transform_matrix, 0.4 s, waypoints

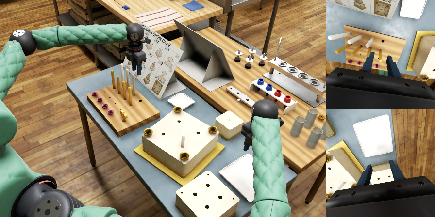R 701 -587 232, 1 0 -100, -35 -94 -1, 49. L 882 99 235, 0 0 -100, -35 -94 0, 36. Base. Camera -151 -743 1151, 63 41 -66, 56 -83 1
right matrix: 0.937 -0.350 0.009 0.701 -0.350 -0.937 0.005 -0.587 0.007 -0.008 -1.000 0.232; gripper: 0.049
left matrix: 0.936 -0.351 -0.001 0.882 -0.351 -0.936 -0.003 0.099 0.000 0.003 -1.000 0.235; gripper: 0.036
base: 0.000 0.000 0.000

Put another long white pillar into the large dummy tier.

right matrix: 0.937 -0.350 0.009 0.701 -0.350 -0.937 0.006 -0.587 0.007 -0.009 -1.000 0.232
left matrix: 0.937 -0.350 0.001 0.904 -0.350 -0.937 0.001 0.142 0.000 -0.001 -1.000 0.203
